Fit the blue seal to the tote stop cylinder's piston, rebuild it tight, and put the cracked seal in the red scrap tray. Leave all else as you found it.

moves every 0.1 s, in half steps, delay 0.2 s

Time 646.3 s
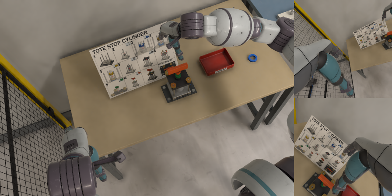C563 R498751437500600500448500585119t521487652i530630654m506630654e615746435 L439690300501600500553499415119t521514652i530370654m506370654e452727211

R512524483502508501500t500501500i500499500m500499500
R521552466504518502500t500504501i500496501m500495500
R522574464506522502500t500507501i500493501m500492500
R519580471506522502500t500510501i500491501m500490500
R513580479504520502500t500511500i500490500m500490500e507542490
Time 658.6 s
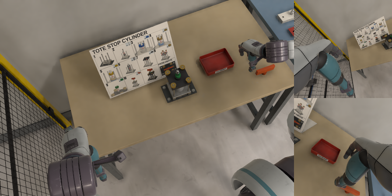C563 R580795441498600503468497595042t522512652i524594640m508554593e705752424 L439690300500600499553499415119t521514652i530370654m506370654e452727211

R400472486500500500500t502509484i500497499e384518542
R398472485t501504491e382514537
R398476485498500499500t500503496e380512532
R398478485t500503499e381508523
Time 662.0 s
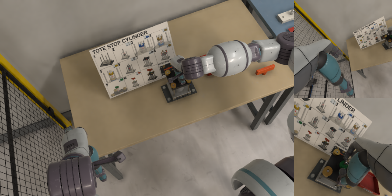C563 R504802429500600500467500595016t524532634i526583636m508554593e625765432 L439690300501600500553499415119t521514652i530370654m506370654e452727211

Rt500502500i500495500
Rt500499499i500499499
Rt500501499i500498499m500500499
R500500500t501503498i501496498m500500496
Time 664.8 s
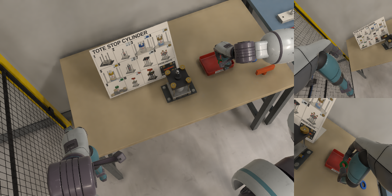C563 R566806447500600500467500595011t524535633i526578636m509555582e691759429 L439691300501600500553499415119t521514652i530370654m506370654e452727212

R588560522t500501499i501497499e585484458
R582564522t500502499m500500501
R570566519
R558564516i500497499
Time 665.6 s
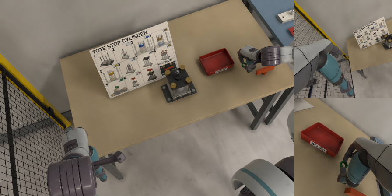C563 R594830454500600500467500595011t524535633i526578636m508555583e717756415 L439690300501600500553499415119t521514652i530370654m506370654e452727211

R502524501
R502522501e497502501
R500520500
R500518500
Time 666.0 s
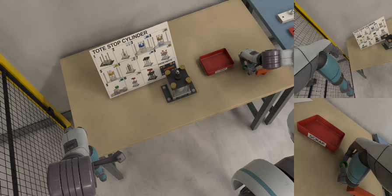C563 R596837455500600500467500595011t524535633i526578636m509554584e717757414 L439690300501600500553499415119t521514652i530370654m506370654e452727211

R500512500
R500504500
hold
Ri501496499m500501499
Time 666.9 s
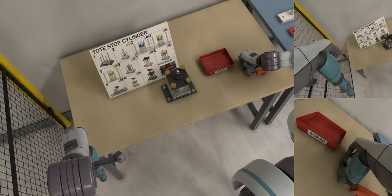C563 R596839455500600500468500595012t525534633i526579635m509554584e717758414 L439690300501600500553499415119t521514652i530370654m506370654e452727211

Rt500498500i500502500
R498498499t500496500i499504500
R498484499t500492500i499510500m500500503
R500466500i499510500m500500506
R500450500t499498500i499505500m500500506
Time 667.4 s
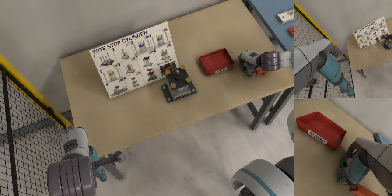C563 R596838455500600500467500595019t525529633i526584635m508554585e717757414 L439690300501600500553499415119t521514652i530370654m506370654e452727211

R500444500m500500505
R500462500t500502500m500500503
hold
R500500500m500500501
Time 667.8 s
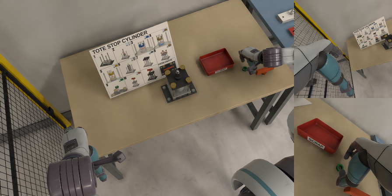C563 R596828455500600500467500595024t524527633i525589635m508554592e719754415 L439690300501600500553499415119t521514652i530370654m506370654e452727211

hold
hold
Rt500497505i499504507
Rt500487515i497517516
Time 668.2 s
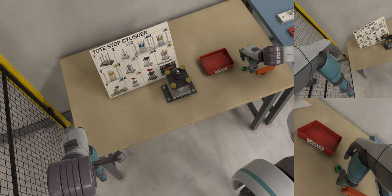C563 R596828455500600500467500595023t524528633i525589635m508554592e719754415 L439690300501600500553499415119t521514652i530370654m506370654e452727211

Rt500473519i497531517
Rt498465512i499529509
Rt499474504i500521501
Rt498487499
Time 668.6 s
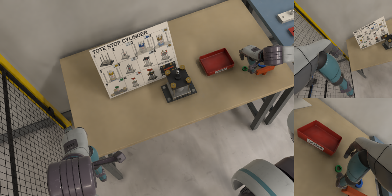C563 R596828455500600500467500595066t524501653i521620654m508554592e719754415 L439690300501600500553499415119t521514652i530370654m506370654e452727211

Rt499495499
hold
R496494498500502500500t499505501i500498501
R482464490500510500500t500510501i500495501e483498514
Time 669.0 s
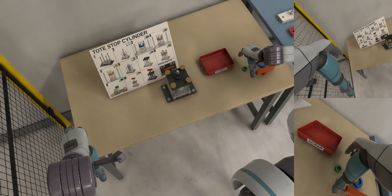C563 R596828455500600500467500595084t522487652i522629653m508554592e719754415 L439690300501600500553499415119t521514652i530370654m506370654e452727211

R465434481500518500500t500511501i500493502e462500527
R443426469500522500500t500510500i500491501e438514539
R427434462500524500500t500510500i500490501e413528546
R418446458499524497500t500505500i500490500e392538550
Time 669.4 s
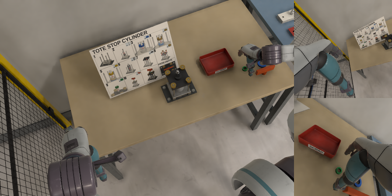C563 R591819452499600500476500597070t522498653i522623655m508554592e712755419 L439690300500600499553499415119t521514652i530370654m506370654e452727211

R413452459499524497500t500505500i500491500e377538548
R410460455499524497500i500499500e366536545
R409460455501524498500t500509500i500497500m500500498e360532538
R409464453501524498500t500501500i500499500m500500501e359512536
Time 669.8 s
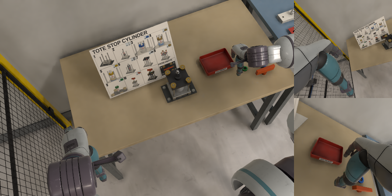C563 R574807443499600499494501600055t522506653i522610655m508554592e688762429 L439690300500600499553499415119t521514652i530370654m506370654e452727211

R411468453501524498500t500501500i500499500m500500501e360476538
R417472456501522498500t500504500i500494500m500500499e372440541
R425478462499520497500t500498500i500499500m500501500e384414538
R427480462499518497500e389402531
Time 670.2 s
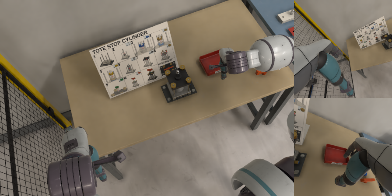C563 R555800433499600500512500599051t522510653i522609655m508554593e659759436 L439690300500600499553499415119t521514652i530370654m506370654e452727211

R420480457498520499500m500500501e376396521
R412480452498524499500e366404508
R406482449500524500500e363416494
R408490450500522500500e371428482
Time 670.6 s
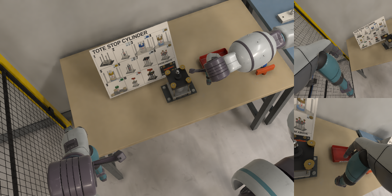C563 R536796423499600500529500596053t522508653i522608655m508554593e633738441 L439690300500600499553499415119t521514652i530370654m506370654e452727211

R421502456498520499500e386440476
R442506469498516499500e414454477
R472506484e458476486
R493502497499502502500
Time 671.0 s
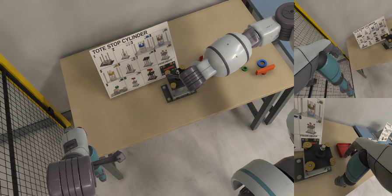C563 R520795414500600500542500591053t522508653i522608655m508554593e609725436 L438691300500600499553499415119t521514652i530370654m506370654e452727211

Rt499500500
hold
hold
hold
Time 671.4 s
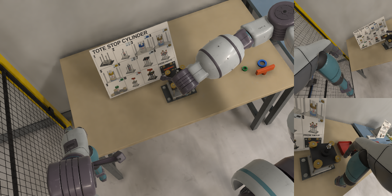C563 R519796413499600500544501590053t521508653i522608655m508554593e607724435 L439690300500600499553499415119t521514652i530370654m506370654e452727212

R498500499
hold
hold
R501518498e493488497
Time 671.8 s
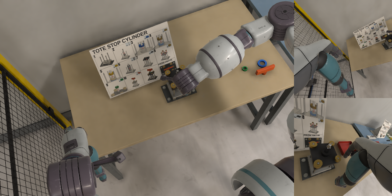C563 R518796413499600500544501590053t521507653i522608655m508554593e607724435 L439690300501600500553499415119t521514652i530370654m506370654e452727211

R498534499501500498500e484476496
R482526506e473466491
R467510512e467462486
R456498512e464470482
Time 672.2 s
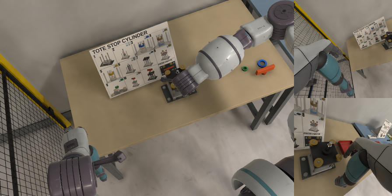C563 R518801413500600500544500590053t521507653i522608655m508554593e604720434 L439691300500600499553499415119t521514652i530370654m506370654e452727211

R455500503e465494485
R456500486i501494500e463504484
R465500470i501491500e464506483
R489498460i500489501e481502490
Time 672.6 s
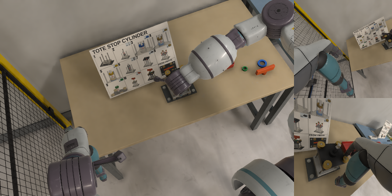C563 R508801414501600500545500589057t521508653i522616654m508554593e597717431 L439691301501600499553499415119t521514652i530370654m506370654e452727212

R517502460i499490500e500504500
R539502475e519502510
R546498494i498500500
R544500514i499505500
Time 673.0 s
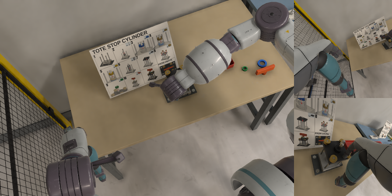C563 R508801407500600500544500590051t521507653i522604655m508554593e595717430 L438691300501600500553499415119t521514652i530370654m506370654e452727211

R535500530i499508500e535478515
R508502538i500510500e516460504
R482500536i501509500e495470496
R462498523i501505500e479488489
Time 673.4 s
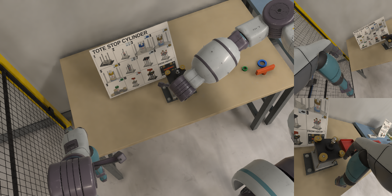C563 R516801411500600500544500590051t521508653i520605655m508554593e601713433 L439690300500600500553499415119t521514652i530370654m506370654e452727212

R456500507i502500500e468498484
R455498488
R466502468i502494501
R492502462i500492501
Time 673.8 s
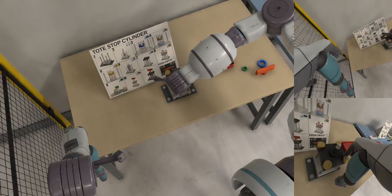C563 R508800414500600500545500590056t521508653i522616654m508554593e595711429 L439690300500600499553499415119t521514652i530370654m506370654e452727212

R519502465i499491501
R539502475
R550502491i498499500
R547500513i497504499e538492518
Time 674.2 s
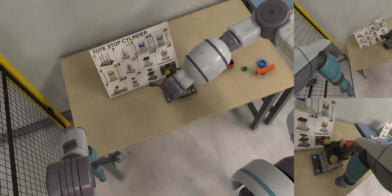C563 R509801407500600500543500590050t521508653i523603655m508554593e594712429 L438691300501600500553499415119t521514652i530370654m506370654e452727211

R535500530i498507499e537488516
R510502539i498510499
R484502539i500510500
R465504526i501506500
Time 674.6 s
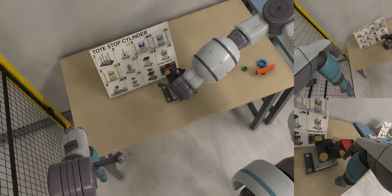C563 R516800410500600500544500590050t521508653i520603655m508554593e601710432 L439690300500600500553500415119t521514652i530370654m506370654e452727212

R455502509
R455500488i502498500
R465500470i502494501
R492500462i501492501e483500493
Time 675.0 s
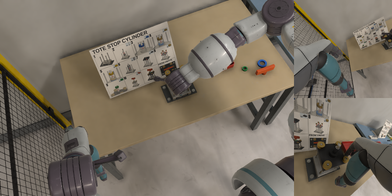C563 R509801415500600500545500589057t521508653i520616654m508554593e595712430 L439690301500600499553499415119t521514652i530370654m506370654e452727212

R518500462i500491501e498494499
R537500474i498493500
R547500492i498498500
R548502514i497502500
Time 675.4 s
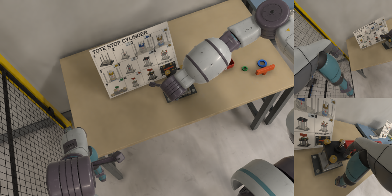C563 R508801407500600500543500590052t521507653i524605655m508554593e594711429 L438691300501600500553499415119t521514652i530370654m506370654e452727211

R539504530i497507500
R511504540i497511499
R484504539i499512499e502498501
R463502526i500508499e483498493
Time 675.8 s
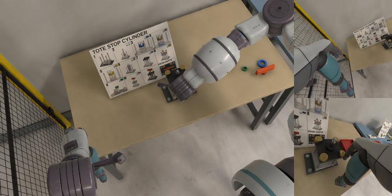C563 R516800410500600501544500590049t521508653i520602655m508554593e601712432 L439690300500600500553500415119t521514652i530370654m506370654e452727212

R456500507i501502500e472504488
R456500486e464504483
R467500471i502495501
R492500462i501491501
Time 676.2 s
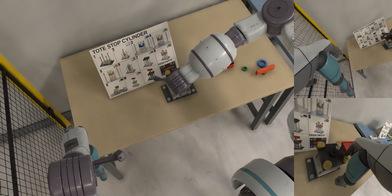C563 R509801415500600500545500589057t521508653i520616653m508554593e595712430 L439690301501600499553499415119t521514652i530370654m506370654e452727212

R518504462i500490501
R537502474i498491500
R548502490
R547500511i497503500e538494518
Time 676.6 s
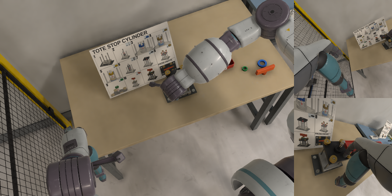C563 R508801407500600500543500590051t521507653i524605655m508554593e594712429 L438691300501600499553499415119t521514652i530370654m506370654e452727211

R539502530i497507500e540494519
R511504540i498510500e522494509
R481502540i499511500
R464500524i500506500
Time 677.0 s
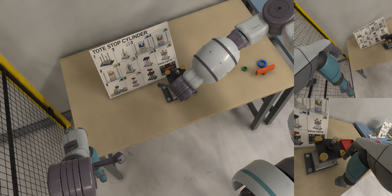C563 R516801410500600501544500590050t521508653i520603655m508554593e601711432 L439690300500600500553500415119t521514652i530370654m506370654e452727212

R457502504i501500500
R459500485i502497500
R468500469i502494500
R492502462i500492501
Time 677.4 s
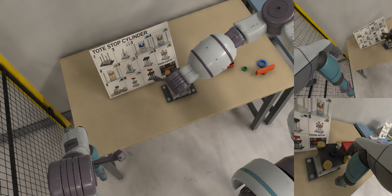C563 R508800414500600500544500590056t521508653i521616654m508554593e595712430 L439691300501600499553499415119t521514652i530370654m506370654e452727212

R519500465i499494500e500498500
R538500477e519496510
R544502493e530496515
R545504513i498505500e540500519
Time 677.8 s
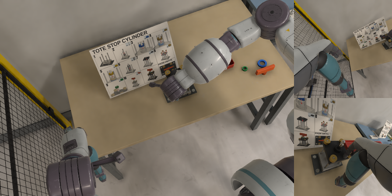C563 R509800407500600500544500590050t521508653i522603655m508554593e594712429 L438691300501600500553499415119t521514652i530370654m506370654e452727211

R535502530i499508500e540494517
R511504540i500509500e524498510
R482500536i501505500e502498501
R465502522i501502500e482502492
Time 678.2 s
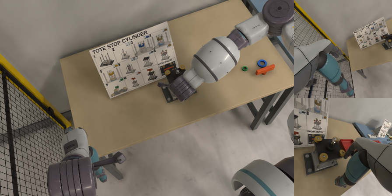C563 R516801410500600500544500590052t521508653i520608654m508554593e601711432 L439690300500600500553500415119t521514652i530370654m506370654e452727212

R456500505
R459500485i501497501
R466500468i501494501
R492500462i500492501
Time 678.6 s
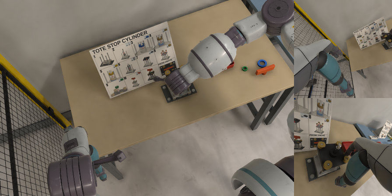C563 R509801415500600500544500590056t521508653i521615654m508554593e595712430 L439690300500600499553499415119t521514652i530370654m506370654e452727211

R519502465i499494500
R537500479e519496510
R544500493e530494515
R544500514i498506500e537490516
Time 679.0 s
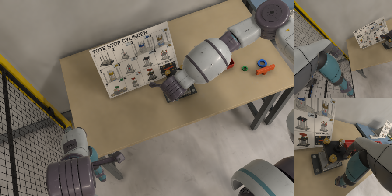C563 R508801407500600500544500590051t521508653i523604655m508554593e594712429 L438691300501600500553499415119t521514652i530370654m506370654e452727211

R539500532i498509499
R528502542i499510499
R518502538i500506499
R510498524i501500500
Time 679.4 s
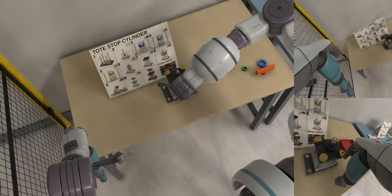C563 R517801412500600500544500590053t521508653i520609654m508554593e602711433 L439690300500600500553499415119t521514652i530370654m506370654e452727212

Ri501498501
hold
hold
R500498522t500501500
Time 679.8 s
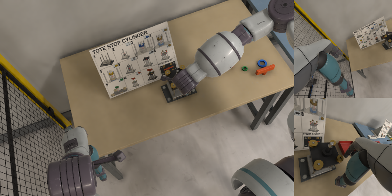C563 R519800415500600500544500590053t521508653i521609655m508554593e604711434 L439690300501600500553499415119t521514652i530370654m506370654e452727212

R499496539t500504500i500496500
R494496539t500508500i500492500
R491500527499500502500t500510500i500490500
R493500512t500510500i500490500e500494500
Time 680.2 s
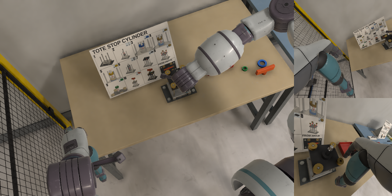C563 R518800420500600500544500590050t521510653i521606655m508554593e606711434 L439690300501600500553499415119t521514652i530370654m506370654e452727212

R498500504t500510500i501490500
Rt500509500i501490500
Rt500509500i501489500
Rt500510500i501489500
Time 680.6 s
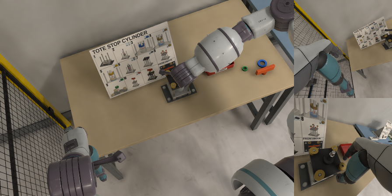C563 R517800422500600500544501590031t521522654i522593655m508554593e606710434 L439691300501600500553499415119t521514652i530370654m506370654e452727211

Rt500510500i501489500
Rt500511500i501489500
Rt500510500i501494500
Rt501501499i501496499
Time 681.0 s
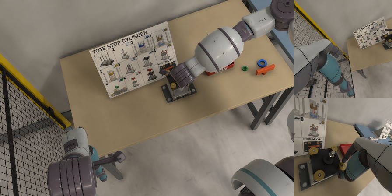C563 R517800422499600500544501590012t521534654i523580655m509554593e606710434 L439690300500600500553499415119t521514652i530370654m506370654e452727211

R500500500500498500500t501505497i501492497m500500498
R500496500500488500500t501509496i502487496m500499496
R500488500500476500500t501511497
R501484498500470500500t501512498i502488497m500500496
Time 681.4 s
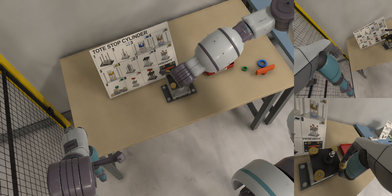C563 R517799422500600500541500591010t521535653i523578655m509554591e607709434 L439691300501600500553499415119t521514652i530370654m506370654e452727211

R501484498500470500500m500500496
R498478499500480500500m500500496
R498474499500492500500i502487496m500500496e511476500
R498482499
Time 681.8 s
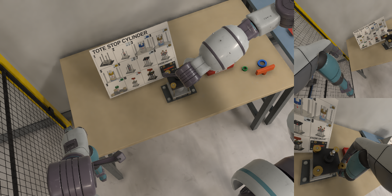C563 R517796422500600500523500597009t522536653i524578655m509554586e611706436 L439690300501600500553499415119t521514652i530370654m506370654e452727211

R500494500t501511497m500500496
hold
hold
Ri502489497m500501498
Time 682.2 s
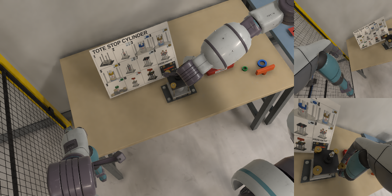C563 R517793422500600500522500598009t522535653i524577655m509554582e612704435 L439690300501600500553499415119t521514652i530370654m506370654e452727211

hold
R504496521500494500500
R514494560500488500500
R524498591499484502500e567492516
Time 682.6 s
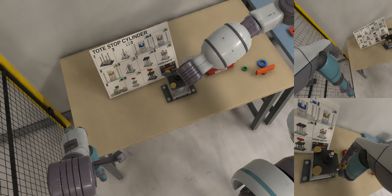C563 R517793423500600500521500598010t522535653i524577655m509555579e613703436 L439690300501600500553499415119t521514652i530370654m506370654e452727211

R530512604499482502500e569502516
R526524607501480503500e567512516
R526536602500480500500e564518514
R522526603501482503500e559512510
